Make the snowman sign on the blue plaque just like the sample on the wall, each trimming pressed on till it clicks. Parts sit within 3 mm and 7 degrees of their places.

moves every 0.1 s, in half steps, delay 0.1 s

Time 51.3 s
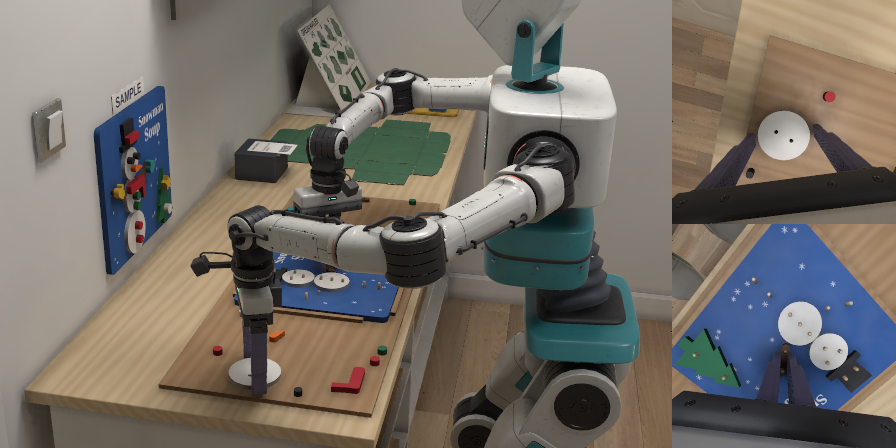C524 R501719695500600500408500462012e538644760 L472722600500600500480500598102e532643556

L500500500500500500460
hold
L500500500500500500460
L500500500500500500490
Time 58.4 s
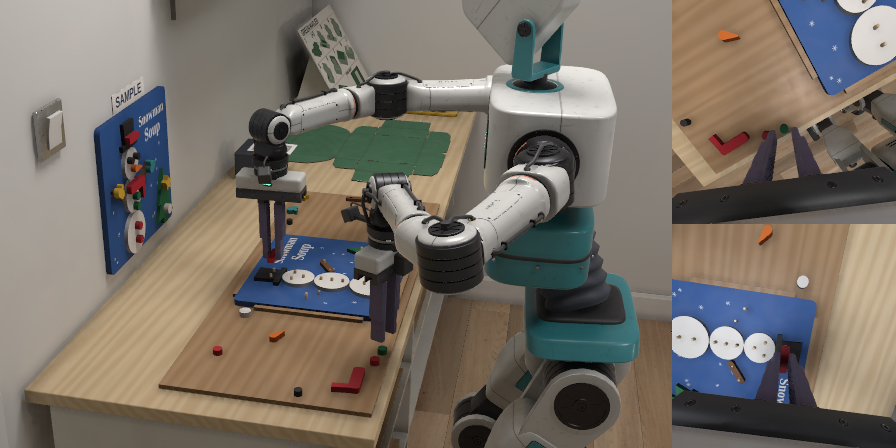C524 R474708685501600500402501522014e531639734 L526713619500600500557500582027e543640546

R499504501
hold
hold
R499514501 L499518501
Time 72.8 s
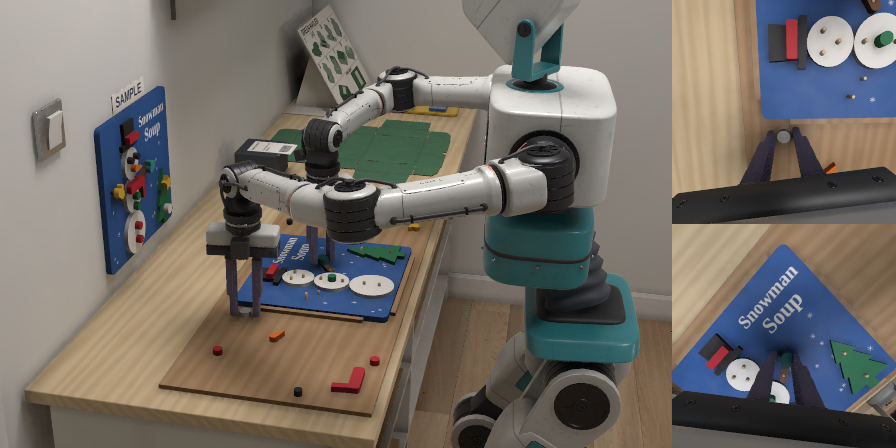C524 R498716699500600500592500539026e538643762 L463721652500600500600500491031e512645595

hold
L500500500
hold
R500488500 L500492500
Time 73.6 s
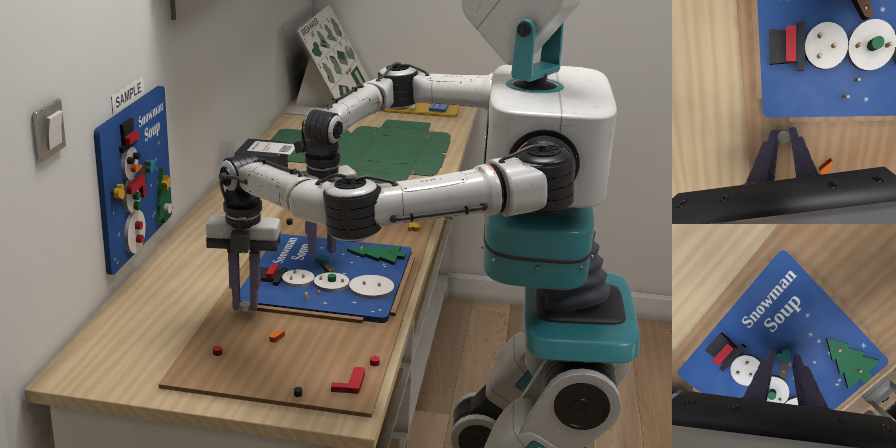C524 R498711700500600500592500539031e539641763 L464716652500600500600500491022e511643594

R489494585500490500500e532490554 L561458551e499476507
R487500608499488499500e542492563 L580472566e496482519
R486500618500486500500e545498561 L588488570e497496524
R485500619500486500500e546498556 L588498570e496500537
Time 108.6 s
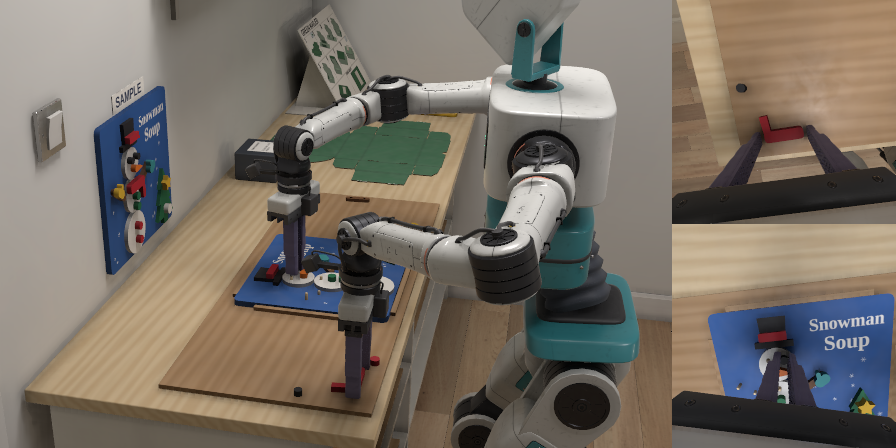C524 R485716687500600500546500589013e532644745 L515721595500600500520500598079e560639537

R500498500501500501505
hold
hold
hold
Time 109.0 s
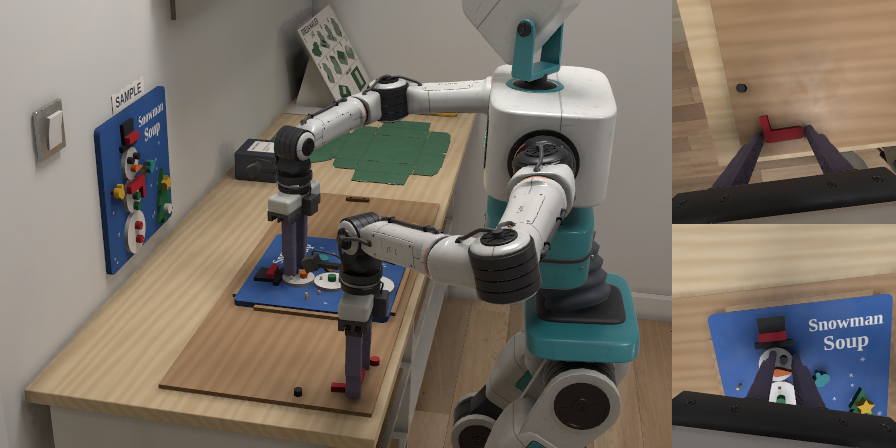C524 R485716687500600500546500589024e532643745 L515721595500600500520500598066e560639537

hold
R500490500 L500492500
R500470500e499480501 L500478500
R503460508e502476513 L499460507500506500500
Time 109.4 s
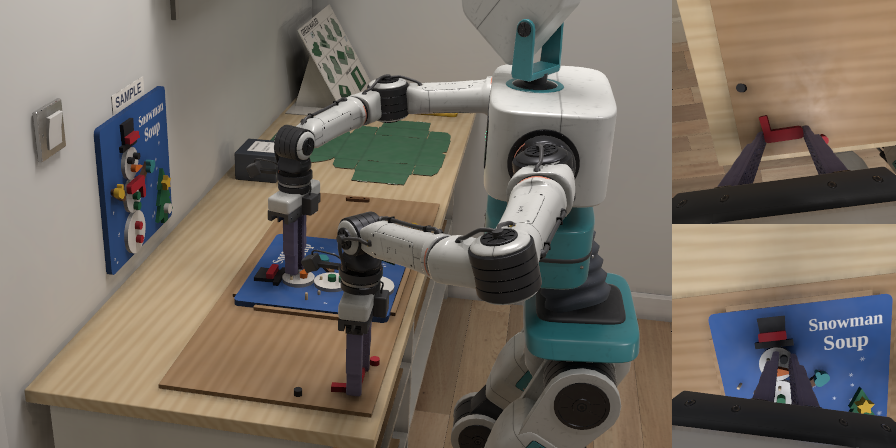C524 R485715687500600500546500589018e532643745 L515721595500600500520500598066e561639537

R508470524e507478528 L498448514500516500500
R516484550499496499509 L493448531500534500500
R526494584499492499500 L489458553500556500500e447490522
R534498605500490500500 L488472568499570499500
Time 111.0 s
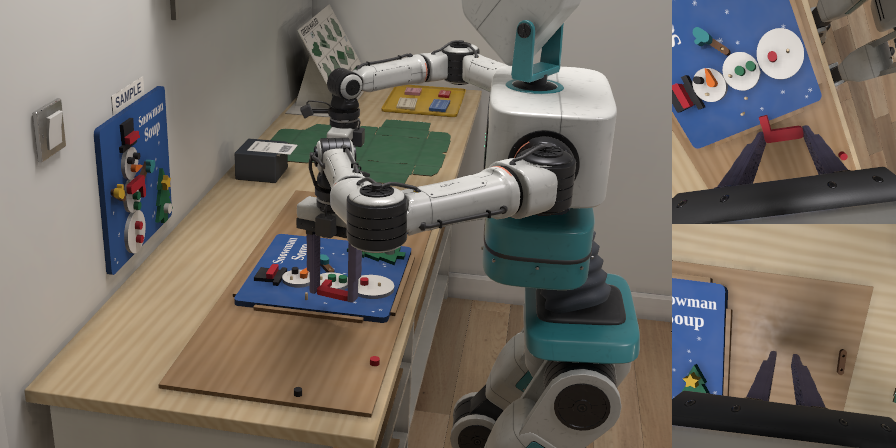C524 R509708764499600499524501597027e578637800 L505707644500600499590499456066e519637573

R537506610501490499500 L486500574503580500500
R529514592501492499500 L486500574501580501500e477496574
R521526563501494501500 L486500574501578501500e482494573
R513526533 L484500573501578501500e486496571
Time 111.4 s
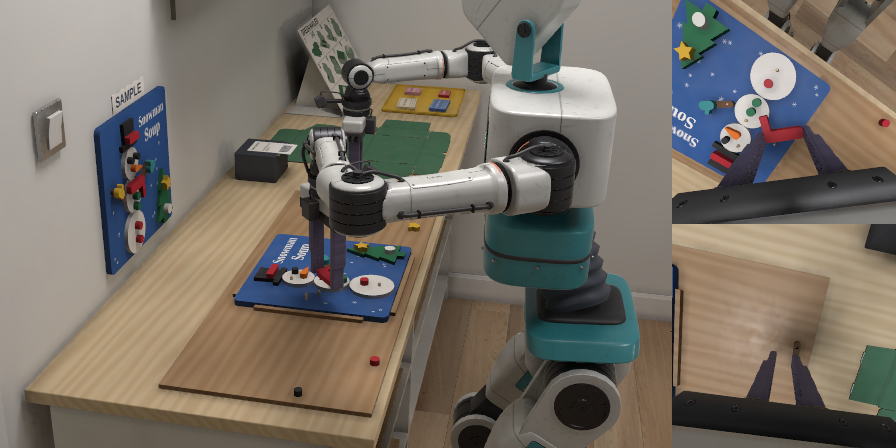C524 R517709789500600499517501599027e591638804 L501707661501600500549500413066e512637589

R505514513 L486500571501576501500
R499502501501500499500 L488500560501564501500
L493502540501542501500
L495506520501522501500
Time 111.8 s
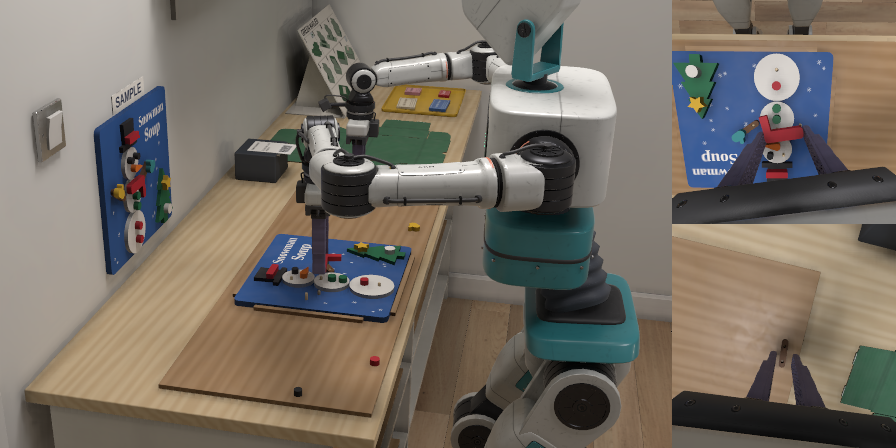C524 R519713795500600500514500599027e593638804 L498707678501600499489499401066e510637604

L497512509501510501500
L499512501
L500506500
hold
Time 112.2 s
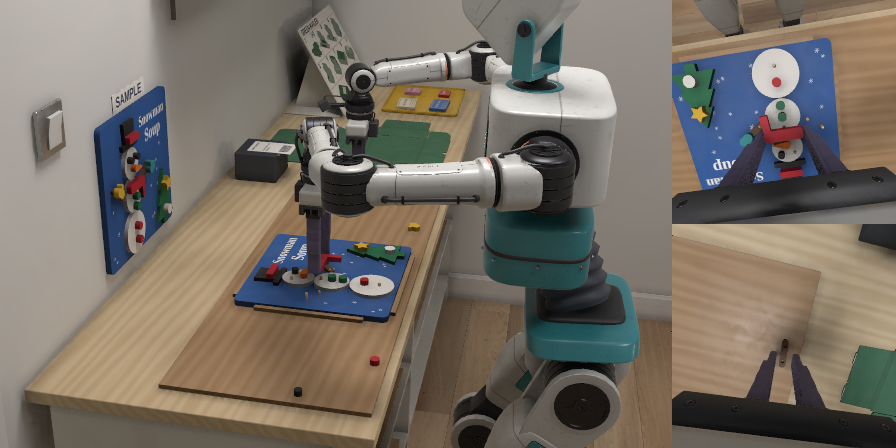C524 R519713795500600500515500599027e593638804 L497709680500600500478500402066e510638606

hold
hold
R500518500 L501514499
R500534500 L501526499500498500490
R500536500 L500526500500500500490
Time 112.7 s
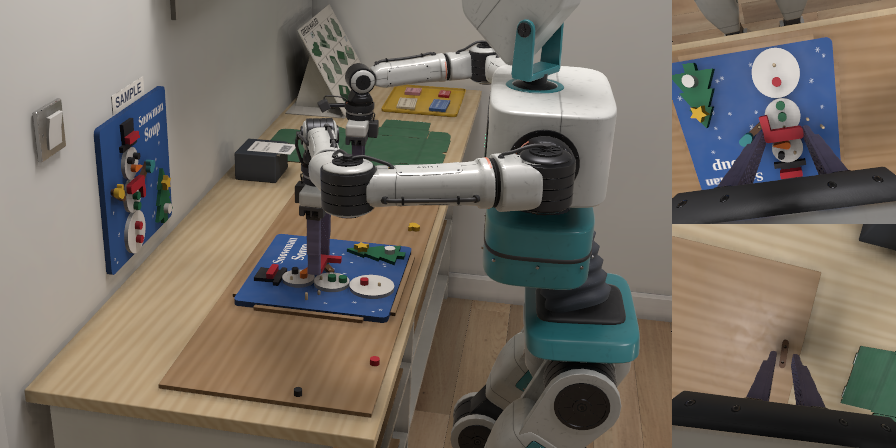C524 R519714795500600500515500599027e593639804 L497710680500600500478500402066e510639606

R500528500 L499518501500500500490
R500520500 L500514500
R500512500 L500512500
hold
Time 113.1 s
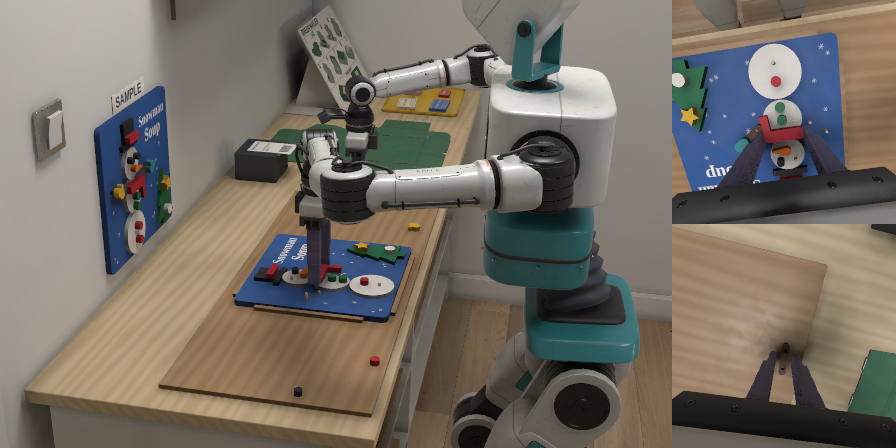C524 R519721795500600500515500599027e592640804 L497715680500600500479500402066e510642607

L500502500
hold
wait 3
L500506500
L500512500
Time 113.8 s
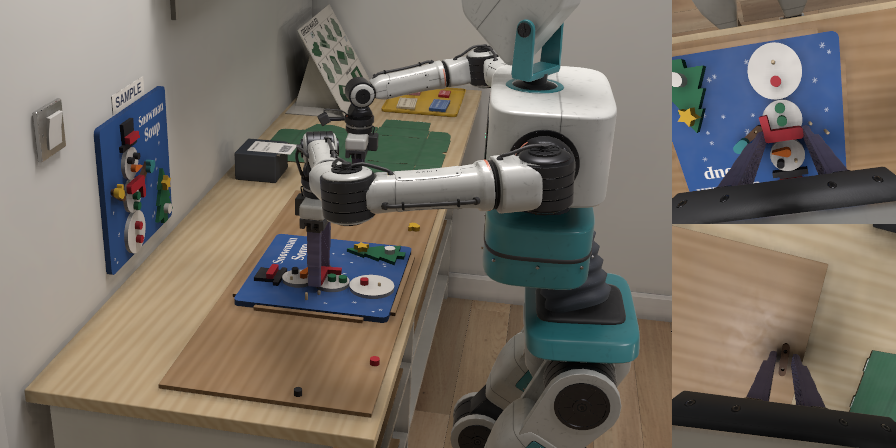C524 R519722795500600500515500599027e592640804 L497716680500600500479500402066e510642607

L500512500
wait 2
L500510500500500500514
hold
L500508500
L500502500
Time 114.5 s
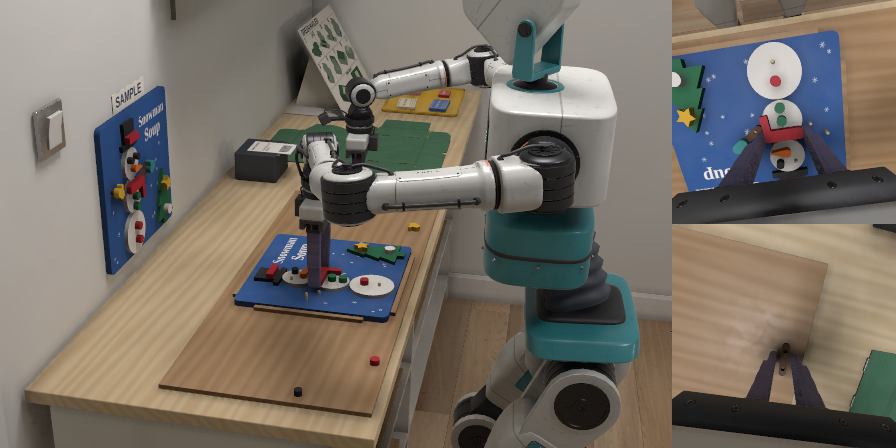C524 R519721795500600500515500599027e592640804 L497716680500600500479500402066e510642607

L500500500500500500503
L500498500500500500486
hold
hold
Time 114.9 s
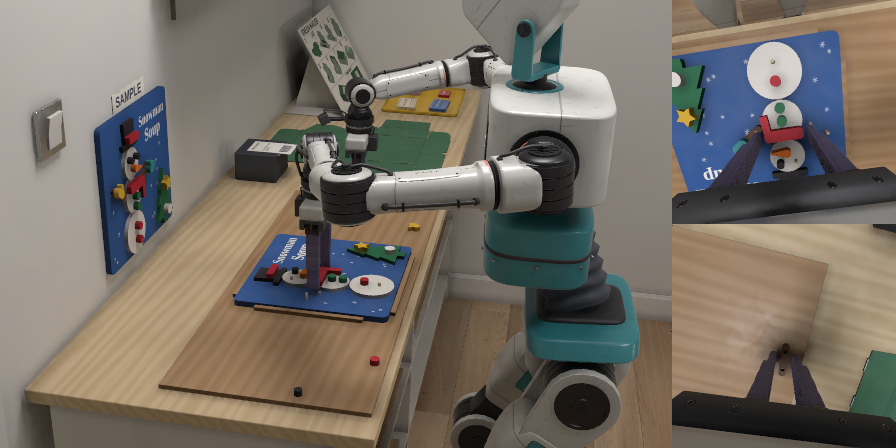C524 R519721795500600500515500599027e592640804 L497716680500600500479500402080e510642607

hold
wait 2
R500500500500500500484 L500500500500500500504
hold
hold
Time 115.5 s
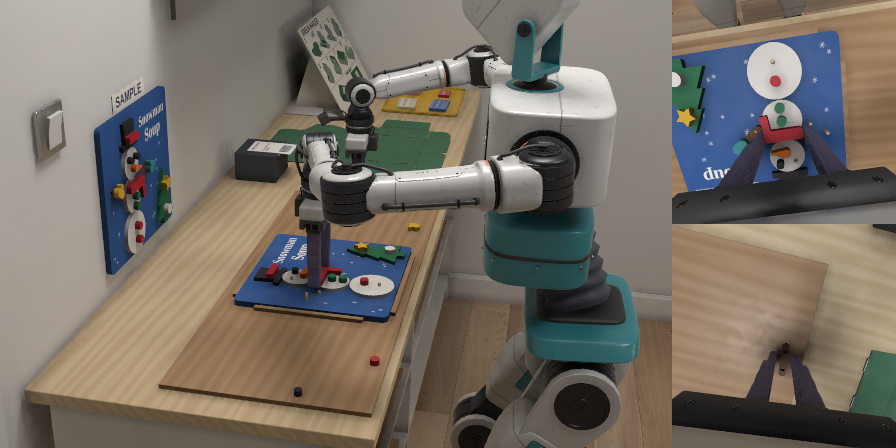C524 R519721795500600500515500599027e592640804 L497716680500600500479500402066e510642607

hold
hold
hold
R500492500 L500488500
R500478500 L500468500
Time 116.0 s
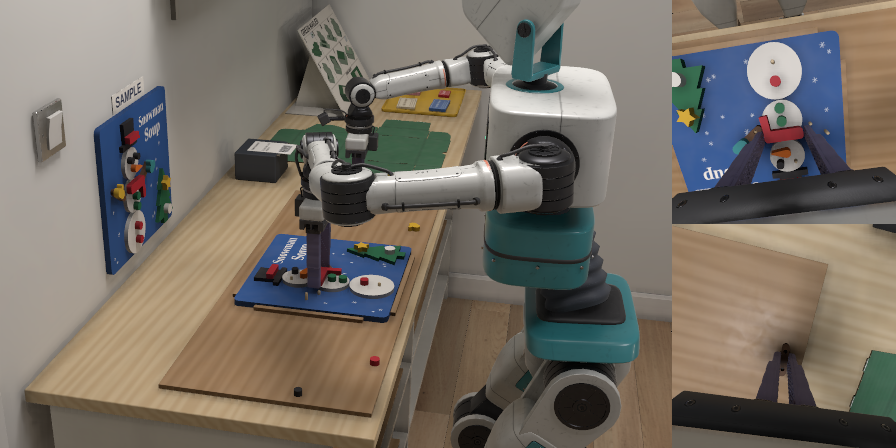C524 R519721795500600500514500599012e592640804 L497716680500600500479500402070e510642607

R498460490500498500500 L503460491e499474486
R493448475500494500500 L508468477
R487450447500490500500 L518482448500498500461
R481464412500484500500 L528492417500496500500
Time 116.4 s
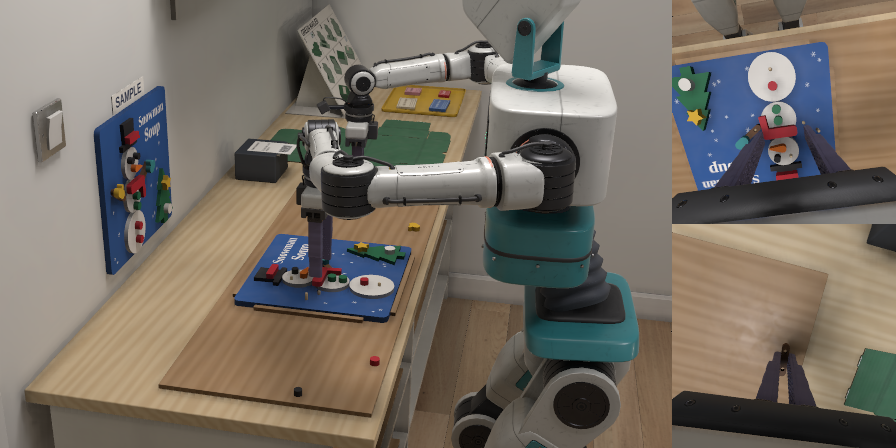C524 R518712791500600500512500599012e592638804 L499709677500600500479500402070e510638604

R479478388500478500500e449494488 L536498394500494500500
R477492378500476500500e436494481 L539502384500494500500
R475498376499476499500 L541502380499494499500
R474500375499474499500 L541500380497494497500e552490390
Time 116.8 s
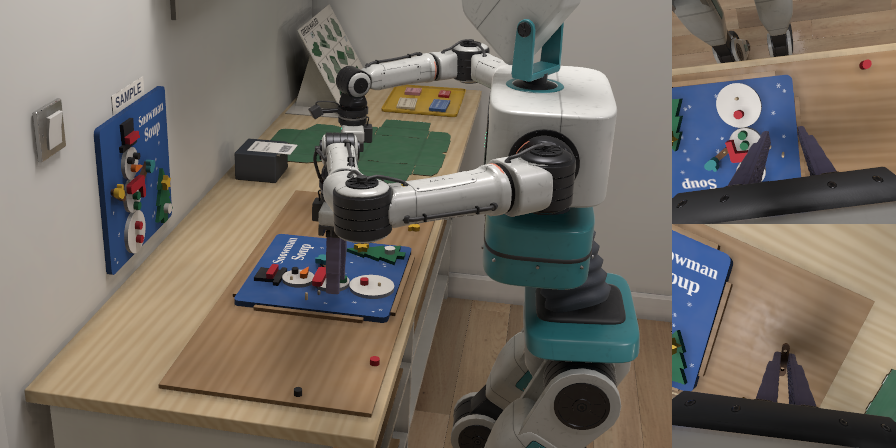C524 R513708767500600501495499600012e582637802 L507708654499600501483501401039e515638582

R474500375500474500500 L542500381497494497500
R474500375499476501500 L541500382499494499500
R475500376497476500500e419498447 L539502384499494499500
R474500378499476499500 L540506387497494497500
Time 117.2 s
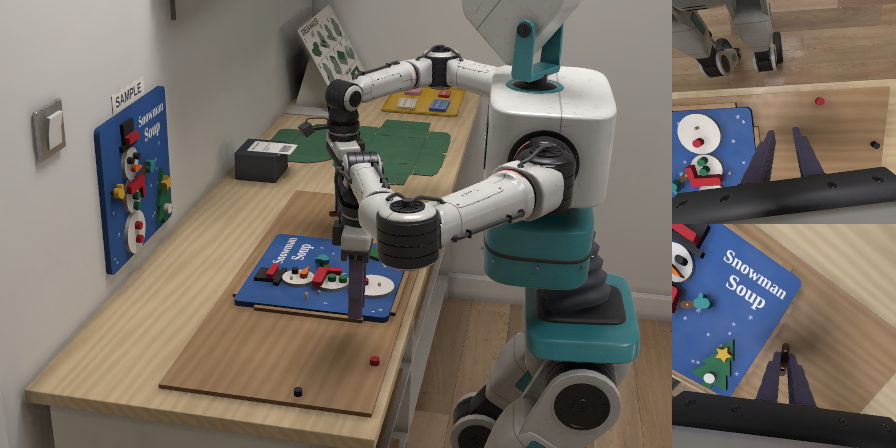C524 R508708739500600500476500597012e564638793 L516708628499600501488501401031e530637557

R473500377500476500500 L533514405497494497500e593498426
R474500375499476501500 L523526434499496499500
R475500376499476501500 L513528463
R475502376499476501500
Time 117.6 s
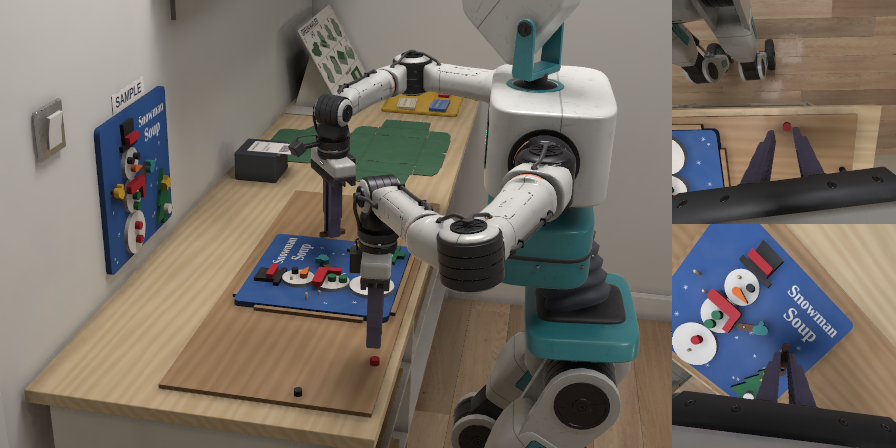C524 R503708712500600501459500591012e547638776 L522712611499600500491500400031e550637542

R474500375499476501500
R474500375499476501500
R474500378499476501500e462498391
R474500384499476501500e470494388
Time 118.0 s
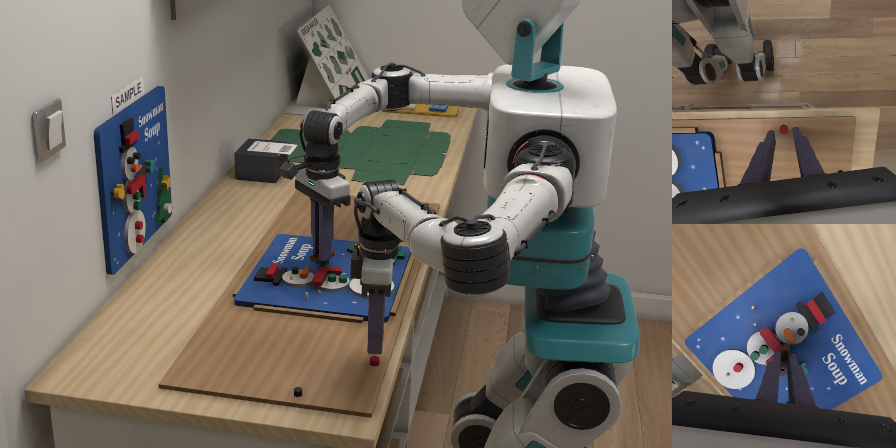C524 R498708684501600500443500582012e534639753 L523713610500600500491500400031e551638541

R478502403499480501500
R485510434499486501500 L500500500
R492514465
R495516487499498501500
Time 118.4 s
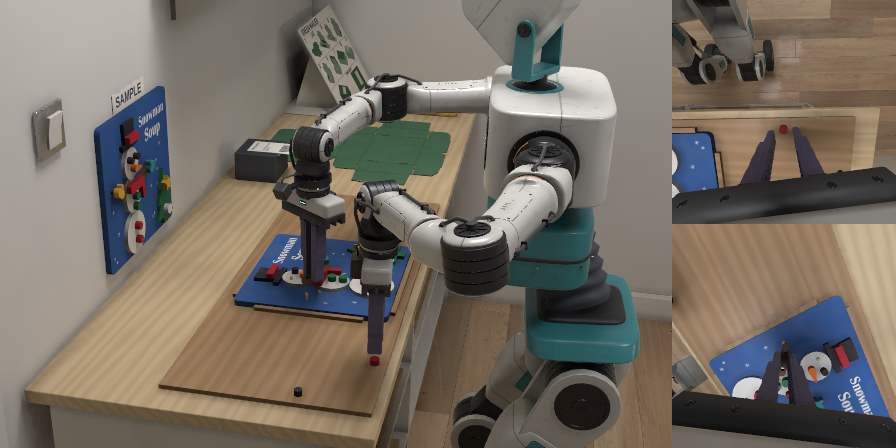C524 R495710666501600501433500574012e530639732 L523713610500600500491500400031e551638541

R497512497
R499506501499500501500
hold
hold
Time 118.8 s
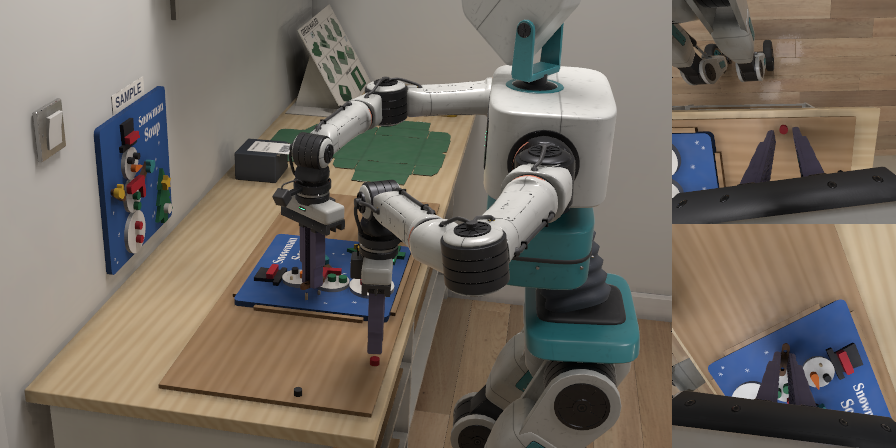C524 R494712665500600500432500574012e530641731 L523713610500600500491500400031e551638541

hold
R500506500 L500516500
R500512500500498500494 L500532500
R500512500500498500494 L500534500
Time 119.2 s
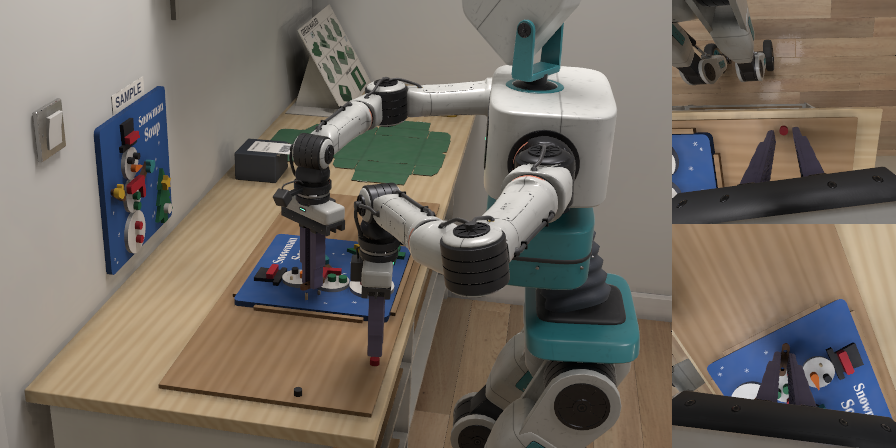C524 R494712665500600500433500574012e531641731 L523714610500600500491500400031e551638541

R500510500500500500494 L499528501
R500512500 L500518500
R500512500 L500510500
L500504500
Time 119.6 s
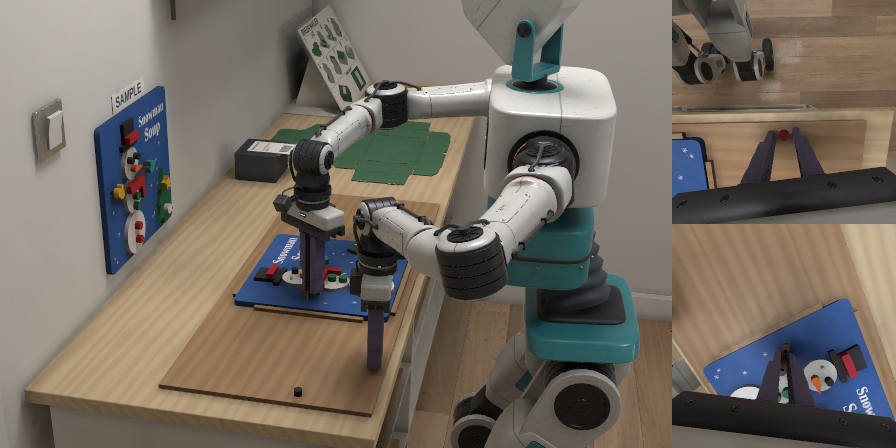C524 R494715665500600500432500573012e531642731 L523721610500600500491500400031e550640541

L500502500
hold
hold
R500508500
R500516500
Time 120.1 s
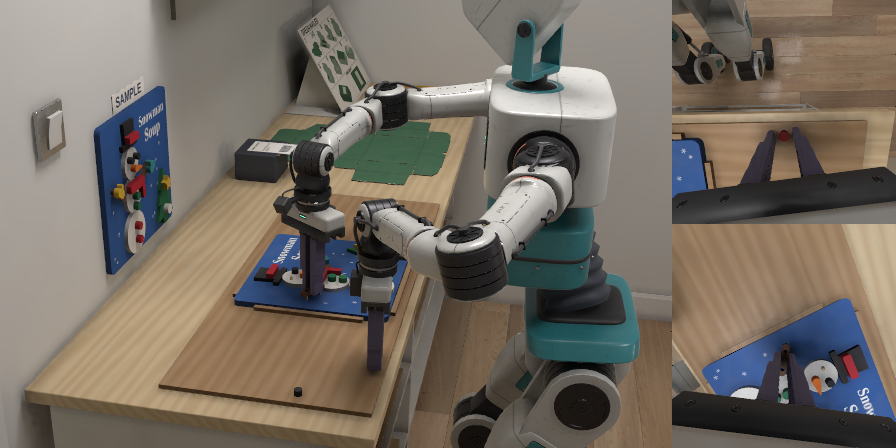C524 R494716665500600500432500573012e531643731 L523721610500600500491500400031e550640541

R500516500
R500508500500500500514 L500500500500498500484
R500504500500500500505
hold
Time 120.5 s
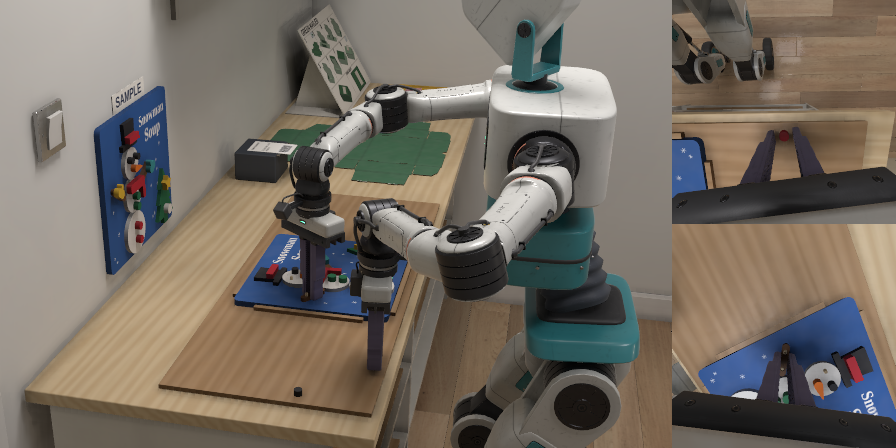C524 R495718665500600500432500573012e531644731 L523721610500600500492500400031e550640541

hold
hold
hold
R500496500
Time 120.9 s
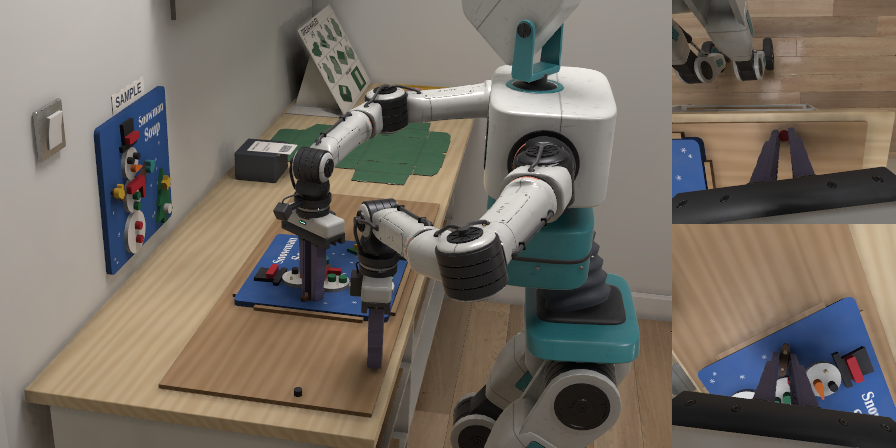C524 R495719665500600500432500573017e531645731 L523721610500600500492500400017e550640541

R500478500
R500458503500498500500 L500498500
R509452514500492500500 L500484500
R521458530500486500524e503474544 L500468503
